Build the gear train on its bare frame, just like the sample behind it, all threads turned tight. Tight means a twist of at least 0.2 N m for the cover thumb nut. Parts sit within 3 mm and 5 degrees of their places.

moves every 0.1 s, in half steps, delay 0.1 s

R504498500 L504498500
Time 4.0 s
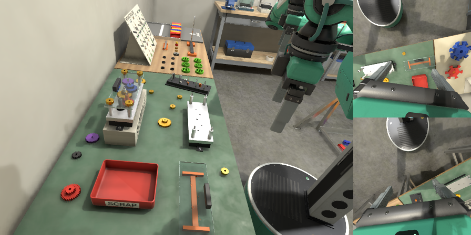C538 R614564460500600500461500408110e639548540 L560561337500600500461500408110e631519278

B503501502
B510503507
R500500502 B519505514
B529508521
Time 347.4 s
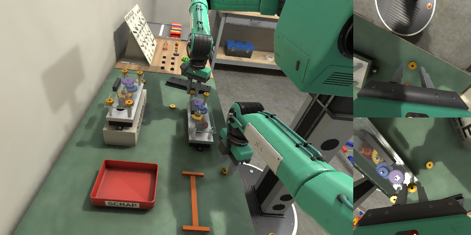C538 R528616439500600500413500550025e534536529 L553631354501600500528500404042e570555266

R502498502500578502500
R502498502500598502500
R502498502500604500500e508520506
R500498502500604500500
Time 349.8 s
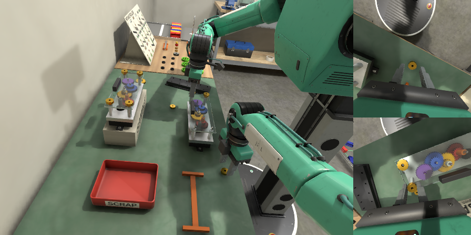C538 R528616440500600500473500404025e550571529 L553631354501600500528500404042e570555266

R500498502500604502500e518530489
R500498502500604502500e520534487
R500498500500606502500e522538485
R500498500498594502500e520536485
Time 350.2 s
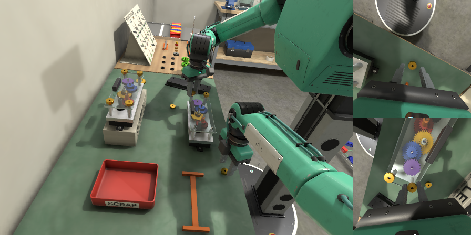C538 R528616440500600501413500450025e554578527 L553631354501600500528500404042e570555266

R500498500498574502500e518528487
R500498500500548502515
R500498500500520500511
R504500500500504500500
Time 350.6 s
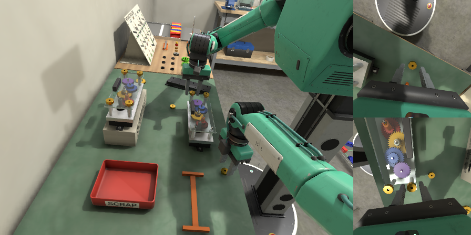C538 R528616439500600500400500495040e558584524 L553631354501600500528500404042e570555266

hold
R504500500500492500500
R502498500500476500500
R500498502500450500500
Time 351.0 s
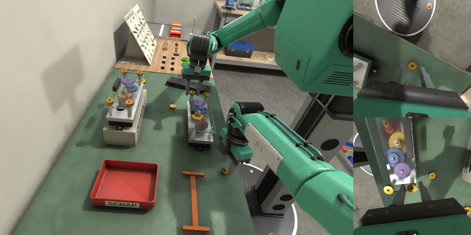C538 R528616439500600500400500491036e558584524 L553631354501600500528500404042e570555266

R500498502500422500500
R502498502500402500500
R502496502500396500500e474458517
R502498502500394500500e474456517
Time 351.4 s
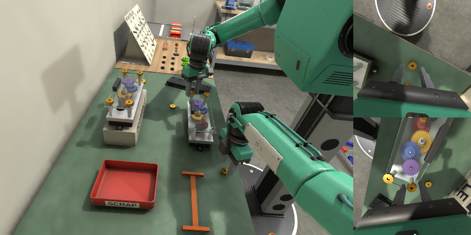C538 R528616440500600501422500437036e554579526 L553631354501600500528500404042e570555266

R502498502500396498500e478460513
R504498502500396498500e480464511
R502498502500396500500e480466509
R502500500500394500500e482468507
